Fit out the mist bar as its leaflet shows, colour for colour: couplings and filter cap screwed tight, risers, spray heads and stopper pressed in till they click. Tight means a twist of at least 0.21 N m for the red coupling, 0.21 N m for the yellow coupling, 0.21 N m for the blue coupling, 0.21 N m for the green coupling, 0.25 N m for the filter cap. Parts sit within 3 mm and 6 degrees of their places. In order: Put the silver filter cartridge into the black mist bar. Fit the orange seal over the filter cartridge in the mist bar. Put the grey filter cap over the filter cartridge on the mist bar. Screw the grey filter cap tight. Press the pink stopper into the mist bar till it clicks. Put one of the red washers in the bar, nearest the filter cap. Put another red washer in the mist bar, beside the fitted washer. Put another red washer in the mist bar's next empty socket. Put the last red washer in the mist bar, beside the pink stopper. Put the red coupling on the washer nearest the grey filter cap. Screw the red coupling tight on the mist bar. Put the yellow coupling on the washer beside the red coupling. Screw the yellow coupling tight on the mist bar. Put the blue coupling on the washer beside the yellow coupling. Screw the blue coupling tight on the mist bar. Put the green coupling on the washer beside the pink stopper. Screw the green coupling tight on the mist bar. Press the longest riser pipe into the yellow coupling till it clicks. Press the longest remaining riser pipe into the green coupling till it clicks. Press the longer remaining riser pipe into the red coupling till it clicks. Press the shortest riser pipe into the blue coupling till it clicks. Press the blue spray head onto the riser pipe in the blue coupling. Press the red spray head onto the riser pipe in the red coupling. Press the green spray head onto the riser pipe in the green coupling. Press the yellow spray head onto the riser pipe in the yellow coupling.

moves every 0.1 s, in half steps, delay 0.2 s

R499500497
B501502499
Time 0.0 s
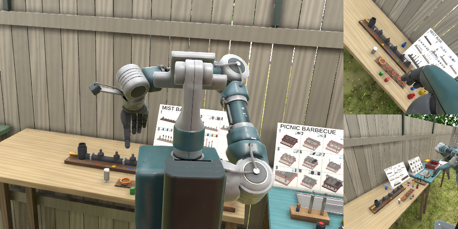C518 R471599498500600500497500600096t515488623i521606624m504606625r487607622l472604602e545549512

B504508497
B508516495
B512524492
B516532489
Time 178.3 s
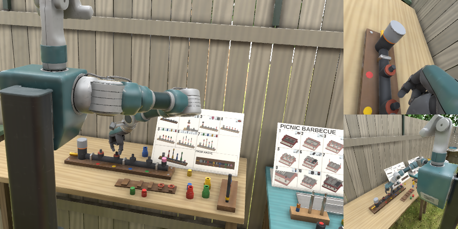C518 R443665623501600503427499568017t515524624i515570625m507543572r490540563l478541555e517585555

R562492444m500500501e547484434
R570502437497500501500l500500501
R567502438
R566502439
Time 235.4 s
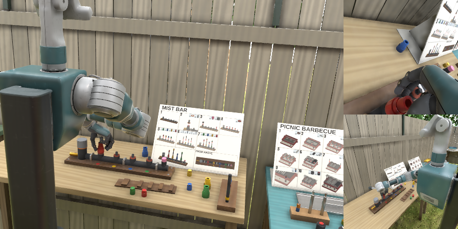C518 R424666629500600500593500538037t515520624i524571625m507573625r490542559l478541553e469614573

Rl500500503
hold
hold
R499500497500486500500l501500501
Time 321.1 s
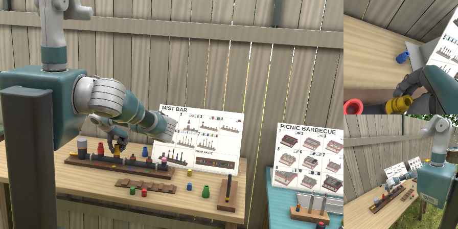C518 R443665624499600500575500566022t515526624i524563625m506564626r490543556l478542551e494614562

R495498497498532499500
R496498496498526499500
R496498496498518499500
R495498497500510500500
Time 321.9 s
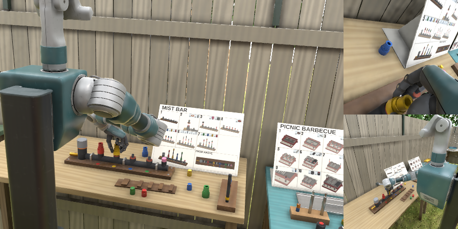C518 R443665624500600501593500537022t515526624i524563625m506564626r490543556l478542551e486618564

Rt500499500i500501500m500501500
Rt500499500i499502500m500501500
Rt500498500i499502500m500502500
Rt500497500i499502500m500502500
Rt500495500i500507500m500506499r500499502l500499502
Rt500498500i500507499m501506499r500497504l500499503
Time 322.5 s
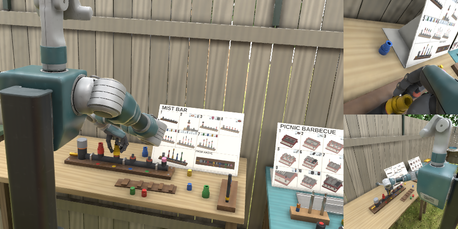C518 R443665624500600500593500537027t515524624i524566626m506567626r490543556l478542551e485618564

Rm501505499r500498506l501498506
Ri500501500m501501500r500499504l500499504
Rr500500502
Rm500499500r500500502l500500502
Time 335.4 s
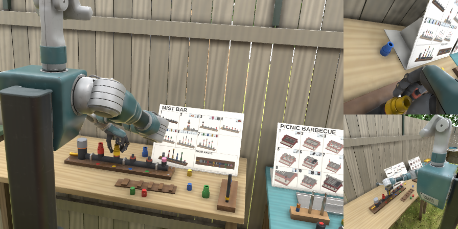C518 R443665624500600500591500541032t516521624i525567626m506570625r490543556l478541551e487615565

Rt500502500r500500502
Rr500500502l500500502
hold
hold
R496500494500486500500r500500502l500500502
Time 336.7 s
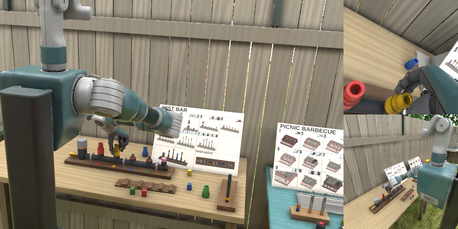C518 R443666623501600500547500589036t515521624i524572626m506572626r490540566l479539560e503608559

R496498498501400503500e548446475
R498498499501408503500e534444490
R498498499501418503500e518432509
R498498499499426502500
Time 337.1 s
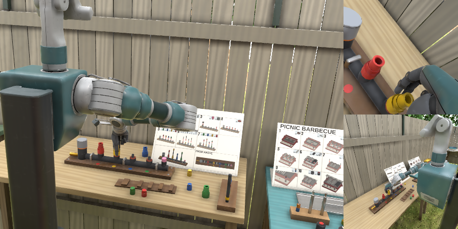C518 R443666623501600499477501597036t515521624i524572626m506572626r490540566l479539560e515598553

R499496502500434500500
R499498502500440500500
R499498502500444500500
R497498501499438502500e489544499
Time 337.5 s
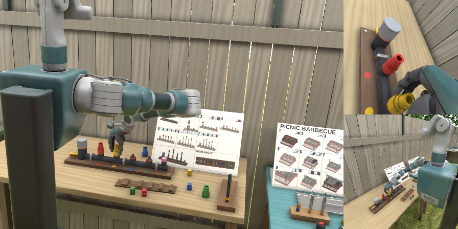C518 R443666623501600500430501571036t515521624i524572626m506572626r490540566l479539560e517585556

R494498499499430502500e480578495
R496500496499422502500e468572506
R497498496500412500500e453540532
R496500498500404500500e438518552
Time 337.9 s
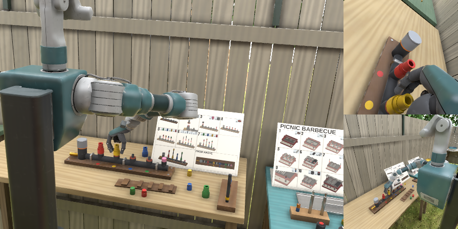C518 R443666623501600499406501534036t515521624i524572626m506572626r490540566l479539560e514591557

R496498500500400500500e425506561
R497498501500398500500e417498563
R498498499501398498500e410492562
R499500497501398498500e406484558
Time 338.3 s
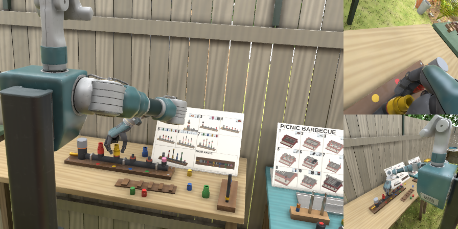C518 R443666623500600500405500469036t515521624i524572626m506572626r490540566l479539560e503597566

R498498499501398498500e407478552
R498498499499406497500e414482542
R500498500500426496500e436488528
R501498498502450496500e459492515
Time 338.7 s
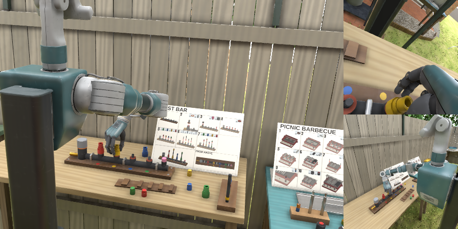C518 R443666623499600500449499414036t515521624i524572626m506572626r490540566l479539560e485594577

R503498499502476496500e477496506
R501498498501492498500e487498504
Re492502503
hold
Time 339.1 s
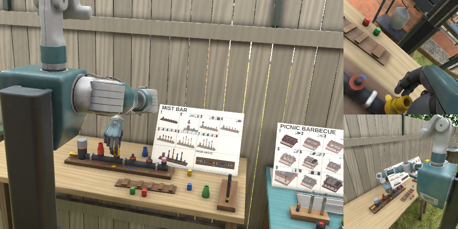C518 R443666623499600500485500401036t515521624i524572626m506572626r490540566l479539560e477592580

hold
Rt500504500i500495500m500496500
Rt500505500i500494500m500495500
Rt500505500i500494500m500495500
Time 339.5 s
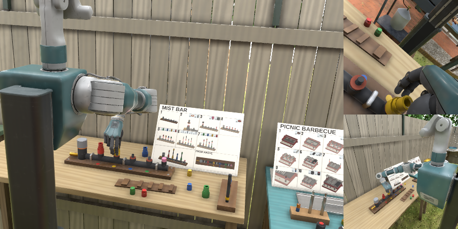C518 R443666623500600500486500401036t515521624i524572626m506572626r490540566l479539560e477592580

Rt500500499i500494500m500494500
Rt500499500i500494500m500495500
Ri500494500m500494500
Rt500503500i499498499m500499499
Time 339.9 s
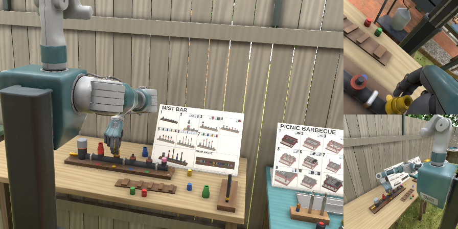C518 R443666623500600500486500401027t515523624i524565626m506566626r490540566l479539560e477592580

R498500499t501515497i499495498m500495497r500501498l500500498
Rt502524493i498491496m500491495r500500497
Rt502527492i498488496m500488495l500500497
Rt502525492r500500497
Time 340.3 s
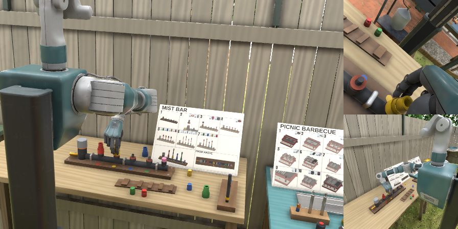C518 R443666623500600500486500401024t515524624i524563626m506565625r490540565l479539559e477592580

R497498496500502500500t502525492i498486496m499487495r500500497l501500497
R497498496500506500500r500500497
R497498496500512500500r500500497l501501498
R497500496500520500500r500500497l500500498
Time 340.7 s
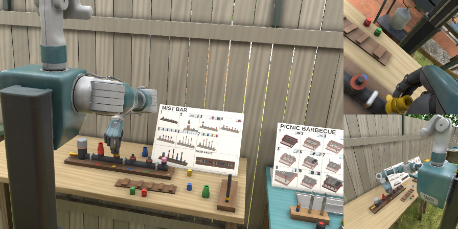C518 R443666623500600500485500401023t515525624i524562626m506564625r490540562l479539556e477593580

R496500498500528500500
R496498498500534500500i497488495r500501497l500500498
R496500498501538498500
R496500498501540498500
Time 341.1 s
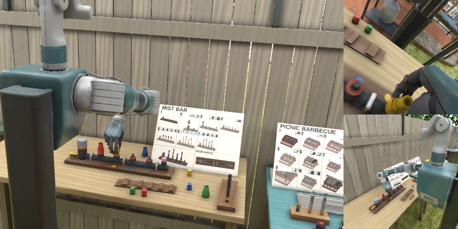C518 R443666623500600500469500405022t514525624i525562626m505564625r490540559l479540553e479593579

R497498496500540500500t504526492r499501499l500501499e533500488
R497498496502540501500
R496498498502540501500
R496498498500540500500r500502499l500501499
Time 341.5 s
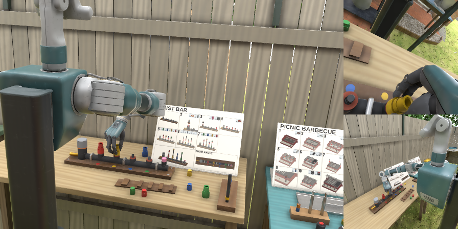C518 R443666623501600500444500417022t514525624i524562625m505564625r490541557l479541552e485594577

R496498498500540500500
R497498496500538500500
R497498496500538500500
R497498496500540500500e533500479
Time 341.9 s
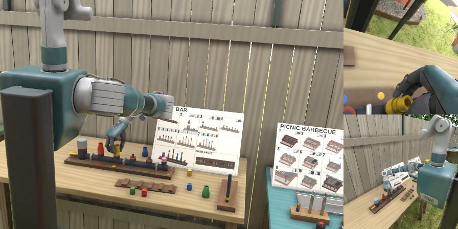C518 R443666623501600500423501437022t514525624i524562625m505564625r490543556l478542551e493595573

R497498496502540501500e533498479
R497498496502540501500e531498478
R497498496500540500500
R497498496500540500500t506526491
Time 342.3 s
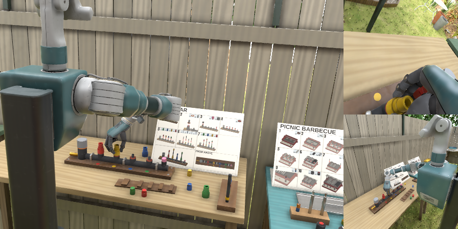C518 R443666623500600500408500460022t513525624i524562625m505564625r490543556l478542551e500595568

R497498496500538500500
R497498496500538500500
R497498496500540500500
R497498496500540500500e525492481
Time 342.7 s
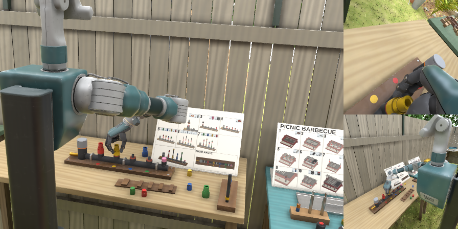C518 R443666623500600500401500488022t514525624i524562625m505564625r490543556l478542551e506595563

R497498496500540500500e524488483
R497498496501538498500
R497498496501538498500
R497498496500540500500
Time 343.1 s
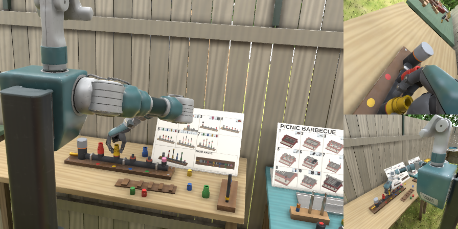C518 R443666623500600500401500517022t514526624i524562625m505564625r490543556l478542551e511594559

R496498496500540500500
R496498496501540498500
R496498496501538498500
R497498496500538500500e508482497
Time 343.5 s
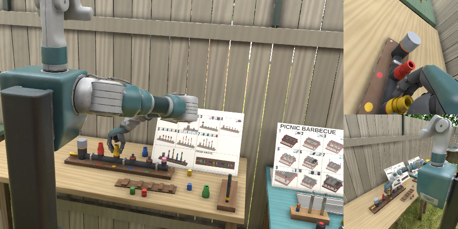C518 R443666623500600500410500544022t514526624i524562625m505564625r490543556l478542551e515592556

R497498496500540500500e506488496
R497498496501540498500
R496498496501540498500
R497498496501540498500
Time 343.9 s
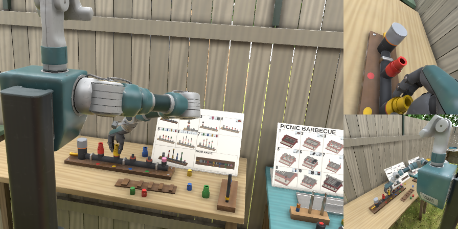C518 R443666623500600500426500567022t514526624i524562625m505564625r490543556l478542551e517588555

R497498496500540500500
R496498496500540500500
R496498496499540497500
R496498496499540497500
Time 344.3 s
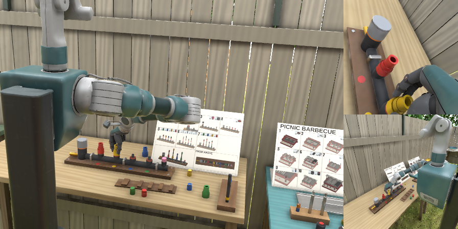C518 R443666624499600500448499585022t514527624i524563625m505565625r490543556l478542551e517592553

R496498496501540498500t505524492i497485495
R496498496501540498500
R496498496499538497500e484518510
R495498497498538499500e482514513
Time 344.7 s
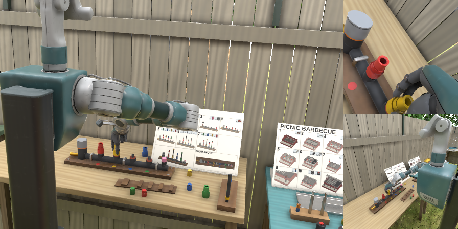C518 R443666624500600501474499597022t514527624i524563625m505565625r490543556l478542551e516598552

R495498497498540499500e480516512
R497498496501540498500e478520513
R497498496501540498500e475520514
R497498496499540497500e474518516
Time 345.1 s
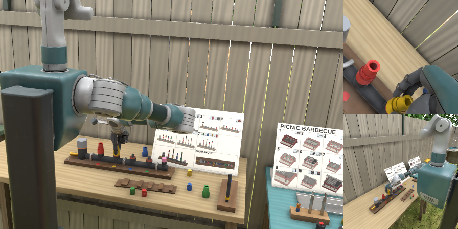C518 R443666624499600500502500600022t515527624i524563626m505565625r490543556l478542551e512602554

R496498498498540499500
R496498498498540499500
R495498497499540497500
R495498497499540497500
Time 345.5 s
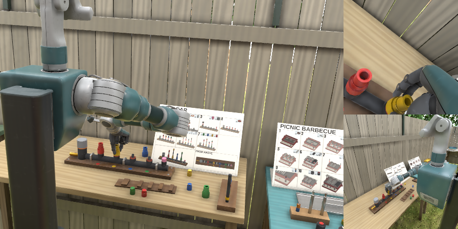C518 R443666624499600500530500595022t515527624i524563626m505565625r490543556l478542551e508606556

R496498496499540497500
R496498496498540499500e469512518
R496498496498540499500
R496498496500540500500
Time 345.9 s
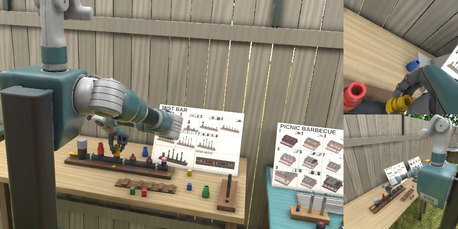C518 R443666624500600500555500583022t515527624i524563626m505565625r490543556l478542551e501610559

R495498497499540497500
R495498497499538497500
R495498497498538499500
R497498496500534500500
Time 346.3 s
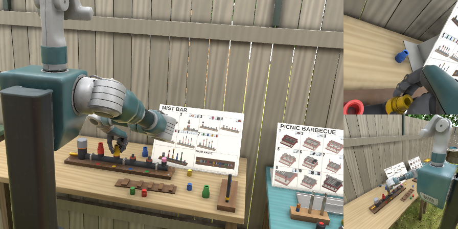C518 R443666624500600500577500564022t515527624i524563626m505565625r490543556l478542551e495613562

R497498496498530499500e474506512
R495498497498522499500e479502510
R495498497498516499500
hold
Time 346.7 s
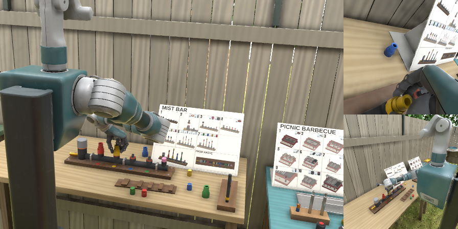C518 R443666624500600500589500545022t516527624i524563626m505564625r490543556l478542551e489616564

Rt502524492
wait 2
Rt501516496i498490497m501491497
Rt500504499i500498499m500498499
Rt500499500i500501500m500501500
Rt500499500i500501500m500501500
Rt500498500i499501500m500501500
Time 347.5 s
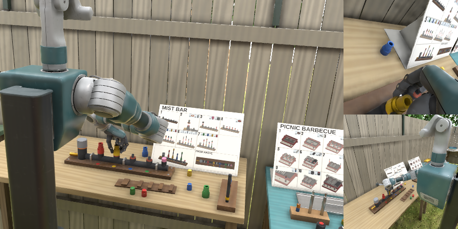C518 R443666624500600500592500540024t515526624i524564626m505565626r490543556l478542551e487616565

Rt500497500i499502500m500502500
Rt500494500i499507499m500506499r500499502l500499501
Rt500496500i499507499m501506499r500497503l501497503
Rt500498500r500499505l501498505
Ri500501500m501501500r500499503
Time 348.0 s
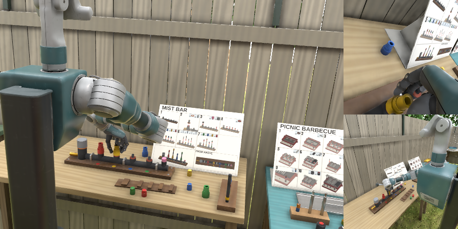C518 R443666624500600500591500541031t515523624i524569626m505569626r490543556l478542551e487616565

Rm501499500r500500502l500500502
Rr500501504l500500503
Rr500500504
Rl500500503
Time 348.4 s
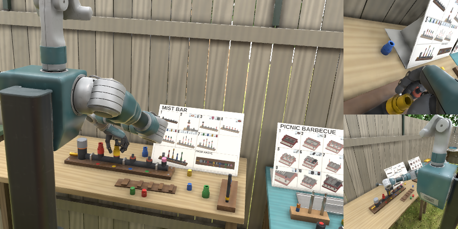C518 R443666624500600500591500541037t515521624i523573625m506573625r490541561l479539556e487616565

hold
R499500497500496500500r500499501
R500500496500484500500r500499501l500500501
R501500494500468500500
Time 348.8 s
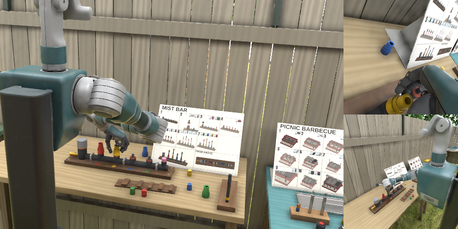C518 R443666624500600500591500541037t515521624i524573625m506572625r490541565l478539559e487616565

R502500496501446498500r500500501
R501500498500428500500e564470479
R499498497500414500500e574460472
R498498499500406500500e578456465
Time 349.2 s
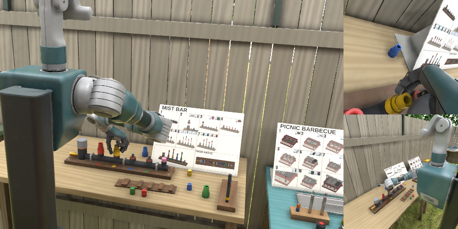C518 R443666623500600500580500560037t515521624i524573625m506572625r490540566l478539559e492614563

R496498498500402500500e573456461
R496498498499402502500e568454463
R496498498501402503500e558450469
R498498499501404503500
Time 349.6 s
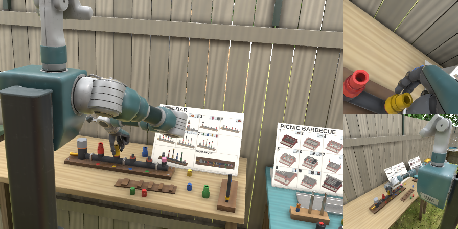C518 R443666623501600499528500596037t515521624i524573625m506572625r490540566l478539560e507606557

R498498499499410502500
R498498499499416502500e517432511
R497498501501426503500e507430521
R499496502502436501500e497446523
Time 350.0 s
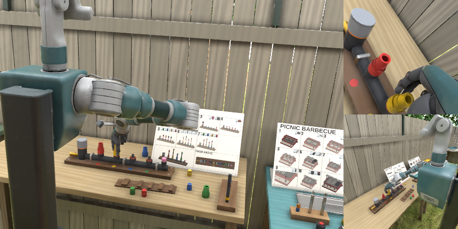C518 R443666623501600499461501592037t515521624i524573625m506572625r490540566l478539560e516596552

R497498501500442500500e491472518
R497496501500442500500e489500512
R497498501500438500500e487538503
R496498498499434502500e482558500
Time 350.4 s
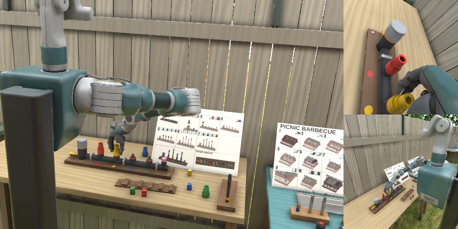C518 R443666623501600500423501563037t515521624i524573625m506573625r490540566l478539560e516585557

R497498496499428502500
R497500496500416500500
R496500498500406500500
R496500500500402500500
